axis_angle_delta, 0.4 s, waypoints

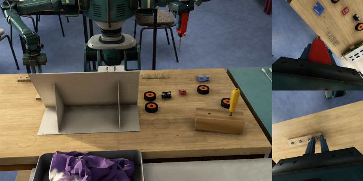R 357 -374 26, 0 0 -100, -2 100 0, 18. L 275 376 264, 0 0 -100, 58 -81 0, 42. Base. Camera 1806 93 844, -84 3 -54, 3 100 0

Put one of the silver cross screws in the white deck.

right position: 0.0 0.0 0.0; gripper: 1.2
left position: 0.0 0.0 0.1; gripper: 3.2
base: 0.0 0.0 0.0
